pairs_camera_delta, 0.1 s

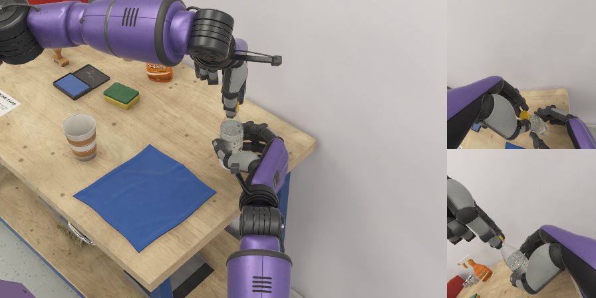R 23 -28 1631, -58 -37 72, 80 -44 41, 52, tips 27 43 217, 36 122 219, 8 121 219, -22 119 213, -48 122 191. L 21 -116 1546, 2 72 69, -9 69 -72, 21, tips 26 -57 217, 42 -106 219, 11 -102 218, -18 -73 99, -39 -73 90. Camera 2129, -1 -71 -71

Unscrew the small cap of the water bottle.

R: position x=-1 y=+0 z=+1 rotation rx=+0.1 ry=+0.2 rz=-0.2 grip=-15 thumb thumb_x=-2 thumb_y=+38 thumb_z=-11 index index_x=-1 index_y=-19 index_z=-4 middle middle_x=+0 middle_y=-16 middle_z=-6 ring ring_x=+0 ring_y=-5 ring_z=-1 little little_x=+0 little_y=+0 little_z=+0 | L: position x=+0 y=+0 z=+0 rotation rx=+1.0 ry=+0.0 rz=+0.7 grip=+4 thumb thumb_x=+0 thumb_y=+2 thumb_z=+0 index index_x=+0 index_y=-3 index_z=+0 middle middle_x=+0 middle_y=-3 middle_z=+0 ring ring_x=+0 ring_y=+0 ring_z=+0 little little_x=+1 little_y=+0 little_z=+0
